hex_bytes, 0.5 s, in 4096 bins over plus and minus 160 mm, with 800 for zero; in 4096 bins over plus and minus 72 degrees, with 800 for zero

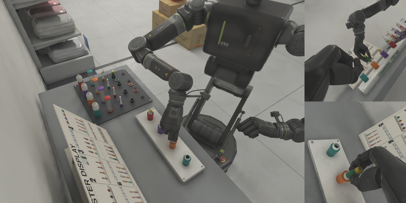R 98 651 440, -1 100 -4, -29 -4 -96, 1, tips 13 39 124, 24 60 125, 6 51 124, -10 43 56, -22 42 51. L 349 635 444, -79 61 -10, 62 77 -15, 0, tips 35 -65 102, 21 -42 64, 6 -40 64, -10 -38 59, -22 -37 55. Base. Camera 741, 1 72 70, 100 -2 0

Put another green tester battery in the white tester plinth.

80580678D800800800FFF7FF7C18138048318118007F47EF8008008008008008007FC802802800800800FFF800800800800800800800800800800800800800800800800800800
